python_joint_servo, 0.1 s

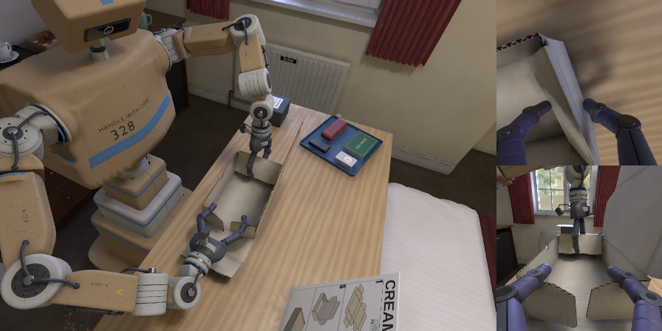R joints 64 42 -76 74 -25 56 139, 461 -104 78, -2 100 -5, 100 2 0, 75, tips 0 -46 146, 0 45 147. L joints 114 10 -113 84 -70 17 60, 462 133 41, 9 -3 -100, 24 97 0, 41, tips 0 13 147, 0 -45 146. Torso joints 380. Base. Camera 644 -485 736, -23 64 -73, 91 41 7
right.servo_j([1.121, 0.729, -1.325, 1.291, -0.440, 0.979, 2.418])
right.gripper.move(0.075)
right.move_thumb(0.000, -0.046, 0.146)
right.move_index(0.000, 0.045, 0.147)
left.servo_j([1.996, 0.173, -1.971, 1.468, -1.216, 0.303, 1.055])
left.gripper.move(0.041)
left.move_thumb(0.000, 0.013, 0.147)
left.move_index(0.000, -0.045, 0.146)
torso.move(0.380)
base.move(0.000, 0.000, 0.000)

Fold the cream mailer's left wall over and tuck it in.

right.servo_j([1.110, 0.725, -1.330, 1.282, -0.436, 0.981, 2.408])
right.gripper.move(0.076)
right.move_thumb(0.000, -0.047, 0.146)
left.servo_j([1.997, 0.172, -1.972, 1.465, -1.216, 0.304, 1.052])
left.gripper.move(0.006)
left.move_thumb(0.000, -0.003, 0.138)
left.move_index(0.000, -0.016, 0.141)
